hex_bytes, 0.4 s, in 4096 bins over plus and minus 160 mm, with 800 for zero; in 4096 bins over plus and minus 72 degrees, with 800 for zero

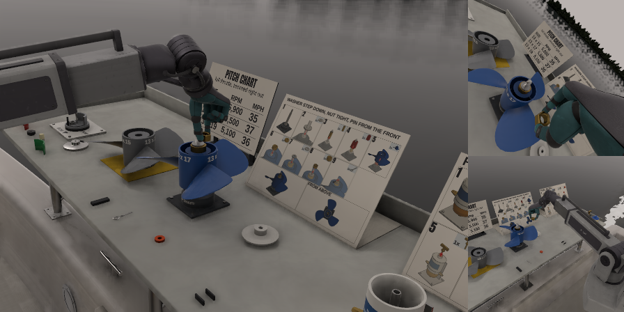R -55 398 1062, 0 100 -1, 43 1 90, 6, tips 15 27 122, 16 63 122, 7 33 70, -8 29 65, -17 31 57. Base. Camera 1470, 1 39 92, 100 -4 0

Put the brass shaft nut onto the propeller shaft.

AA8BC48018017FF69EFFF800800800800800800800800800800800800800800800800800800
